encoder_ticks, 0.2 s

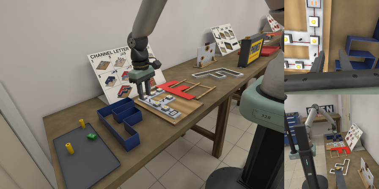R joints 44 34 -19 112 17 37 8, 286 -407 875, 0 0 -100, 99 15 0, 33. Torso joints 520. Camera 608 34 1148, -51 -73 -44, -78 62 -12
2545,2436,1834,3321,2245,2468,2136,33,520

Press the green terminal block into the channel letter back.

2511,2468,1846,3254,2236,2500,2156,33,520
